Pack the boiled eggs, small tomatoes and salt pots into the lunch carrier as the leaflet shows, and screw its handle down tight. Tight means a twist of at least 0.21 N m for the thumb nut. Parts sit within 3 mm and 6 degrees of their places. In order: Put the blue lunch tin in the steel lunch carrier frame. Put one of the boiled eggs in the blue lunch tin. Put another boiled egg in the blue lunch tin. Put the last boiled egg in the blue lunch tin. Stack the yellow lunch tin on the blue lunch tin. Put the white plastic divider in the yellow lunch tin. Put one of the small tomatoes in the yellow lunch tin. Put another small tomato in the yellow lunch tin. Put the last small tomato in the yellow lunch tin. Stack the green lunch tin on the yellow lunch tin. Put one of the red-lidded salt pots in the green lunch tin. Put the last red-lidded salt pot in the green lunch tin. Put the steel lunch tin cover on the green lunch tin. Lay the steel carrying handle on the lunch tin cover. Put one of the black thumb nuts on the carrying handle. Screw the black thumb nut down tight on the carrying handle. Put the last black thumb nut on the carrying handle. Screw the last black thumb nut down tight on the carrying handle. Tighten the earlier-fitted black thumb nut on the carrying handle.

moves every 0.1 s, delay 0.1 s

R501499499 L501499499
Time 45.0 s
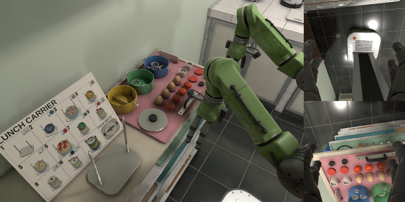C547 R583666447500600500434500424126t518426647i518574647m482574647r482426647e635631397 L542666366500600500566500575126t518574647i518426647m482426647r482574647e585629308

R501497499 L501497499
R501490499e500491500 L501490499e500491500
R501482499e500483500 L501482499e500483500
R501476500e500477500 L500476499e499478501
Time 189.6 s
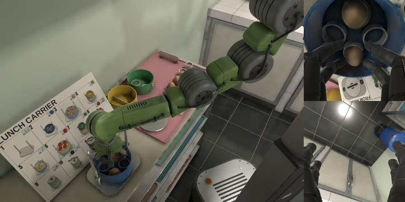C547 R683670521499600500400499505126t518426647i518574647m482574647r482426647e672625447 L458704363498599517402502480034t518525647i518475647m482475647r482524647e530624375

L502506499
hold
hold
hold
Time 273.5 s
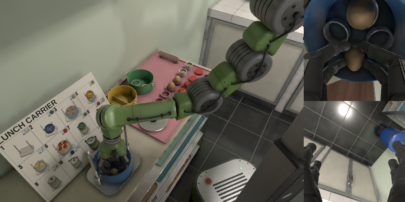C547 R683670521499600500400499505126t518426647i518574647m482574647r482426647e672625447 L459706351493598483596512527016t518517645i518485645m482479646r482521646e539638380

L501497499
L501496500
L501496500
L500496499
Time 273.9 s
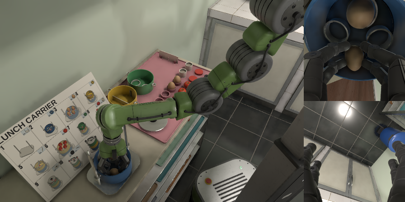C547 R683670521499600500400499505126t518426647i518574647m482574647r482426647e672625447 L459705351493598484596511527016t518517645i518485645m482479646r482521646e539638380

hold
hold
hold
hold
L501500499500503497500
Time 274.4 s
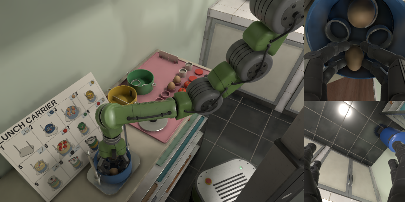C547 R683670521499600500400499505126t518426647i518574647m482574647r482426647e672625447 L459704351493598484596512527016t518517645i518485645m482479646r482521646e539638380

L501501499501507494500
L501502500501508492500
L500502500501507493500
L500501501501504495500t500497499i500503499m500507498r500493498
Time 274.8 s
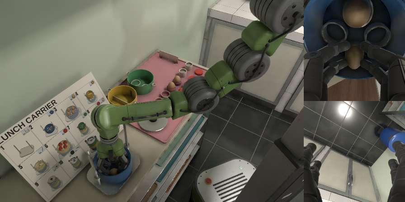C547 R683670521499600500400499505126t518426647i518574647m482574647r482426647e672625447 L459705351500599485598503519016t518517645i518485645m482481646r482518645e535636379

L501501501t500497500r500493499
L501500501
L501499502t500499500i500501500
L501499503
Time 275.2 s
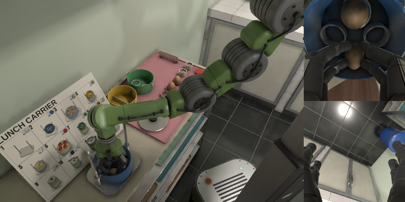C547 R683670521499600500400499505126t518426647i518574647m482574647r482426647e672625447 L459705351502599485599500517011t518514645i518487644m482482645r482518646e532635378

L501498503r500494498
L500497503
L500497503
L500497503
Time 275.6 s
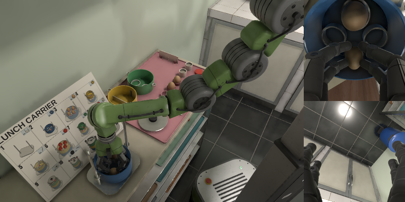C547 R683670521499600500400499505126t518426647i518574647m482574647r482426647e672625447 L459704353502599485599500517010t518514645i518487644m482483645r482517646e532635379

L500498502t500498500i500502500m500506498r500493498
L501498500m500506499
L501498498
L501499497r500495499
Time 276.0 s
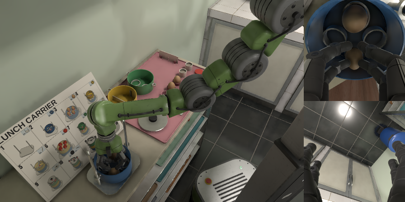C547 R683670521499600500400499505126t518426647i518574647m482574647r482426647e672625447 L459703354502599485599500517007t518512645i518489644m482486645r482515645e532635379

L501500497
L502500497
hold
hold
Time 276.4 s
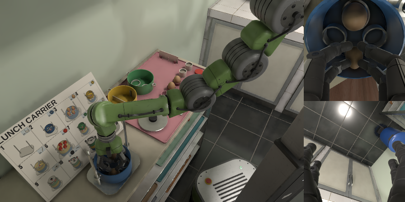C547 R683670521499600500400499505126t518426647i518574647m482574647r482426647e672625447 L459703353502599485599500517007t518512645i518489644m482487645r482514645e532635379

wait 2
Lt500502500i500498500m500501499r500497499
Lt500507501i500493501m500495500r500503500
Lt500512502i500487503m500489502r500509502
Lt500511502i500487503m500488502r500511502
Lr500510501
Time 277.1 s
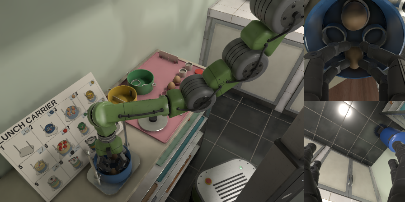C547 R683670521499600500400499505126t518426647i518574647m482574647r482426647e672625447 L459703353502599485599500517019t518518646i518483645m482483645r482516645e532635379

Lt500503500i500496500r500505500
hold
hold
hold
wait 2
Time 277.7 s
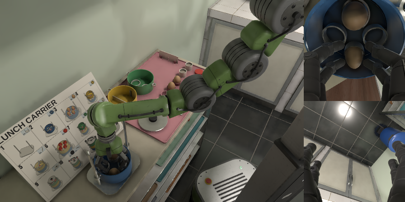C547 R683670521499600500400499505126t518426647i518574647m482574647r482426647e672625447 L459703353502599485599500517034t518525646i518475646m482475647r482525647e532635379

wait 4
L501500499501499502500
L501500498502497503500
L502502496502496503500
L502503496502496503500
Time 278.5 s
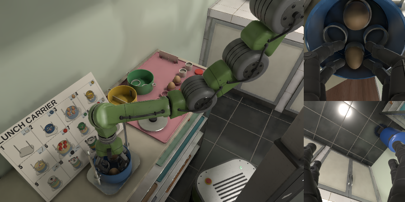C547 R683670521499600500400499505126t518426647i518574647m482574647r482426647e672625447 L459704352500599487598502519034t518525646i518475646m482475647r482525647e533635379

L502504497
L502503498501499501500
L501502499
L501501499
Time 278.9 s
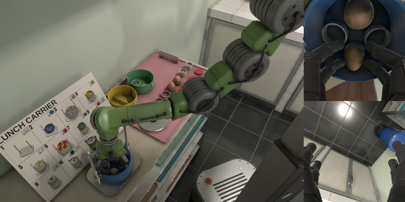C547 R683670521499600500400499505126t518426647i518574647m482574647r482426647e672625447 L459705352498599489597504522034t518525646i518475646m482475647r482525647e534636378

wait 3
Lt500499500i500502500m500502500r500498500
L501500499t500493498i500510497m500510497r500490497
Lt500487496i500518494m500519494r500481494
Lt500485495i500521492m500522492r500478492
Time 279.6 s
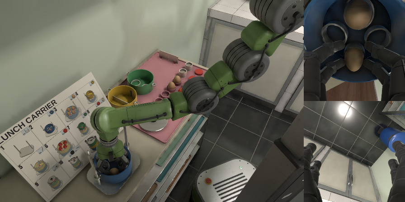C547 R683670521499600500400499505126t518426647i518574647m482574647r482426647e672625447 L459706351498599489597504522030t518523646i518477646m482477646r482523646e534636378

Lt500491497i500513495m500519493r500481493
L501499499t500490496i500514494m500527488r500473488
Lt500491496i500513494m500531485r500469485
Lt500491496m500532485r500468485
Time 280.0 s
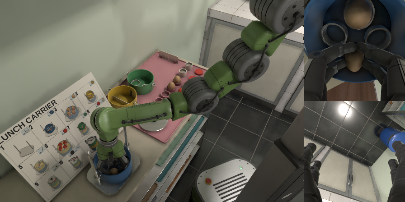C547 R683670521499600500400499505126t518426647i518574647m482574647r482426647e672625447 L459706351498599489597504522000t518509642i518496639m482480645r482521645e534636378

Lt500496498i500505498m500525489r500474489
Lt500501500i500499501m500519493r500480493
Lt500505502i500493503m500513496r500487496
Lt500509503i500488505m500506498r500494498
Lt500508503i500488505m500505499r500495499
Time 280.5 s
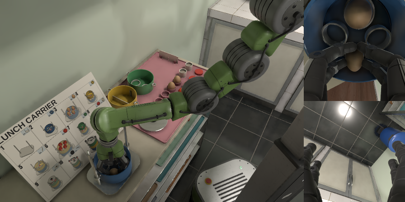C547 R683670521499600500400499505126t518426647i518574647m482574647r482426647e672625447 L459706351498599489597504522002t518512643i518494641m482480646r482521646e534636378

hold
Li500496501
Lr500494498
hold
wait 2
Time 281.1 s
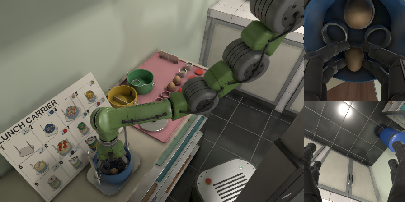C547 R683670521499600500400499505126t518426647i518574647m482574647r482426647e672625447 L459706351498599489597504522019t518519645i518484645m482479646r482522646e534636378

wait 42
L501500500498500499500
L500500501495500497500
L500500502494501496500
L500500502494501496500
L500500502494501497500
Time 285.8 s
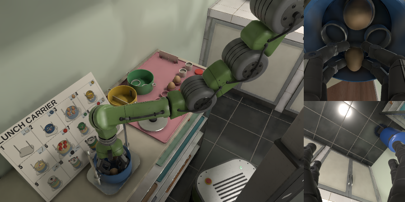C547 R683670521499600500400499505126t518426647i518574647m482574647r482426647e672625447 L459706352502599483598502522019t518519645i518484645m482479646r482521646e533635379

L500500501494500497500
L500500501494500496500
L500500501495501496500
L500500501497501498500
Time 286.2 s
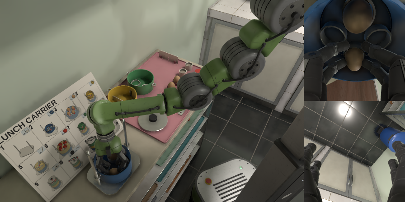C547 R683670521499600500400499505126t518426647i518574647m482574647r482426647e672625447 L459706352507597475598499521019t518519645i518484645m482479646r482521646e530634381

hold
hold
hold
L502500499
hold
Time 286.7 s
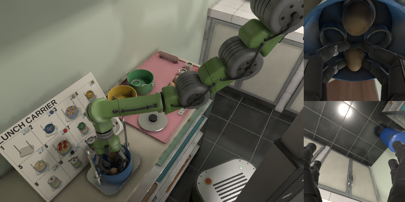C547 R683670521499600500400499505126t518426647i518574647m482574647r482426647e672625447 L458706352509596472598497521019t518518645i518484644m482479646r482521646e528633381

L503500499
hold
hold
hold
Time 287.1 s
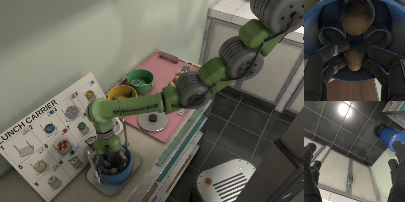C547 R683670521499600500400499505126t518426647i518574647m482574647r482426647e672625447 L459706352508596472598497520018t518518645i518484644m482479646r482521646e529633381

L501501500499500500500
hold
L501501500499500499500
hold
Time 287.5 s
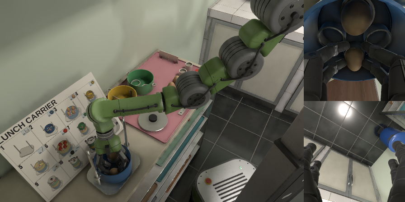C547 R683670521499600500400499505126t518426647i518574647m482574647r482426647e672625447 L459706352508595471598497520019t518519645i518484644m482479646r482521646e529633382

hold
Lm500504499r500496499
Lm500501500r500499500
Lt500501500m500499500r500501500
Li500498500m500499500r500501500
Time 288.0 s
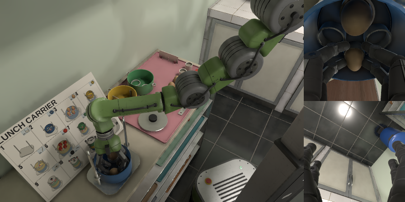C547 R683670521499600500400499505126t518426647i518574647m482574647r482426647e672625447 L459707352509595471598497520019t518519645i518484644m482479646r482521646e528633382

Lt500503500i500497500m500498500r500502500
Lm500498500r500502500
Li500496501
hold
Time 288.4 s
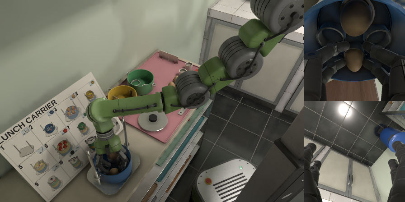C547 R683670521499600500400499505126t518426647i518574647m482574647r482426647e672625447 L459707352509595471598497521022t518521645i518484643m482477646r482523646e528633382

Li500495502r500499500
hold
Li500495502
Li500494502
hold
Li500493502
L500500499499500500500
Li500492502
hold
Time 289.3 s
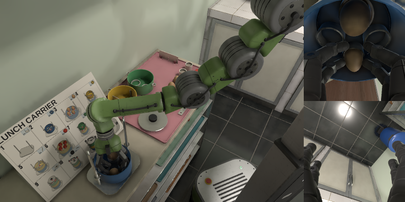C547 R684670521499600500400499505126t518426647i518574647m482574647r482426647e672625447 L459707352509595471598497520023t518522645i518483644m482476646r482523646e528633382

Li500492503
Li500492503
L500498499i500491503
L500497499
L500495499
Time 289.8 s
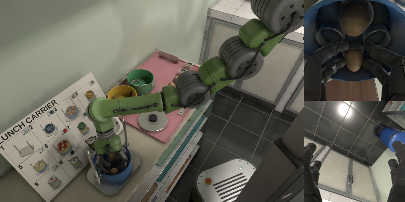C547 R684670521499600500400499505126t518426647i518574647m482574647r482426647e672625447 L459706352509595470598497520024t518522645i518482644m482476646r482523646e528633382

L500492499501500501500i500493502
L501489499504500501500t500501500r500501500
L502485499508500503500t500502501i500501500m500499500
L502483498512500504500t500503501r500502500e508497491
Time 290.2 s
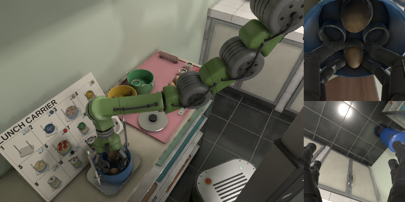C547 R683670521499600500400499505126t518426647i518574647m482574647r482426647e672625447 L459704352508596472598497520032t518522645i518474647m482476646r482523646e529633382

L502483498514500505500i500501500r500502501
L502485497514500505500
L501491498509500503500
Li500499500
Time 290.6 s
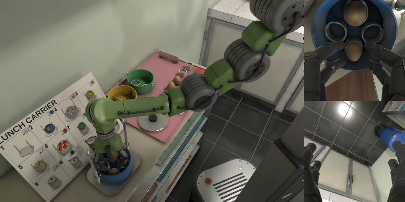C547 R683670521499600500400499505126t518426647i518574647m482574647r482426647e672625447 L459697352502599490598500520034t518525646i518475646m482475646r482525647e533633378

hold
hold
hold
hold
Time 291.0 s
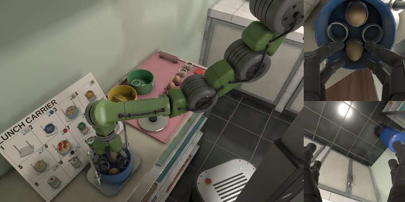C547 R683670521499600500400499505126t518426647i518574647m482574647r482426647e672625447 L459697352501600493598501520034t518525646i518475647m482475646r482526647e533633377

L502503498500499501500i500501499m500501500r500498499
L503508496499498503500t500495499i500508498m500508499r500491498
L503511496499498503500t500499500i500502500m500501500r500498500
L502511497499498503500t500496499i500505499m500505499r500495499
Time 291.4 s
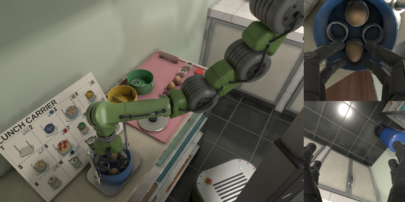C547 R683670521499600500400499505126t518426647i518574647m482574647r482426647e672625447 L459698352500600492598502521032t518524646i518476646m482476646r482523646e534634377

L501510498t500491497i500513496m500513496r500487496
L502509499t500501501i500499501m500499501r500502501
L501506499t500503502
L501505499m500491503r500509503
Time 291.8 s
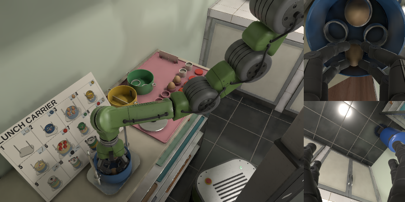C547 R683670521499600500400499505126t518426647i518574647m482574647r482426647e672625447 L459703351497600491597505523016t518517644i518485644m482485644r482515644e535635377

Li500496501m500494501
hold
Lm500498500
hold
Lt500499500m500499500r500499500
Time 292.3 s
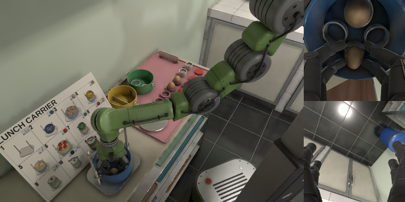C547 R683670521499600500400499505126t518426647i518574647m482574647r482426647e672625447 L459704351497600491597505523029t518522647i518477647m482477647r482523647e535635377

Li500501500m500502500
L501499498t500497500i500503500m500503500r500496500
Lt500494500i500505500m500505500r500494500
L501499498i500505500m500505500
Lt500499500i500501500m500501500r500498500
Lt500497498i500506498m500507497r500492497
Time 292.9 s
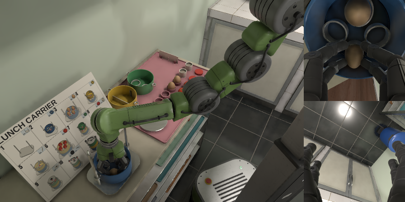C547 R683670521499600500400499505126t518426647i518574647m482574647r482426647e672625447 L459704351497600491597505523019t518517647i518482647m482480647r482520647e535635377

Lt500496498i500506497m500509497r500490496
Lt500494498i500508497m500511497r500489496
Li500505499m500510497
hold
